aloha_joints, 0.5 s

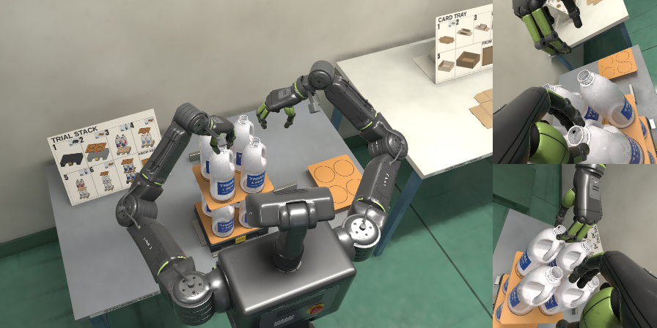R joints 91 49 -55 92 105 -89 -18, 484 -192 599, 2 2 -100, 41 91 2, 52, tips 15 13 124, 24 80 125, 7 81 125, -10 40 66, -21 39 59. L joints 79 14 -45 90 75 -94 0, 491 -19 552, 0 0 -100, -41 91 0, 19, tips 16 -30 124, 24 -63 125, 7 -64 126, -10 -40 62, -21 -39 56. Torso joints 472. Base. Camera -391 310 1684, 56 -26 -79, -38 -92 4
[1.371, 0.240, -0.794, 1.567, 1.308, -1.637, 0.000, 0.19, 0.016, -0.030, 0.124, 0.024, -0.063, 0.125, 0.007, -0.064, 0.126, -0.010, -0.040, 0.062, -0.021, -0.039, 0.056, 1.587, 0.853, -0.969, 1.611, 1.827, -1.546, -0.309, 0.54, 0.015, 0.013, 0.124, 0.024, 0.080, 0.125, 0.007, 0.081, 0.125, -0.010, 0.040, 0.066, -0.021, 0.039, 0.059, 0.472, 0.000, 0.000, 0.000]

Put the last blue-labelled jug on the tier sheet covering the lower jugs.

[1.386, 0.233, -0.791, 1.553, 1.313, -1.643, -0.001, 0.04, 0.017, -0.047, 0.119, 0.023, -0.055, 0.123, 0.005, -0.055, 0.121, -0.010, -0.041, 0.057, -0.021, -0.040, 0.053, 1.587, 0.853, -0.969, 1.611, 1.827, -1.546, -0.309, 0.54, 0.015, 0.013, 0.124, 0.024, 0.080, 0.125, 0.007, 0.081, 0.125, -0.010, 0.040, 0.066, -0.021, 0.039, 0.059, 0.472, 0.000, 0.000, 0.000]
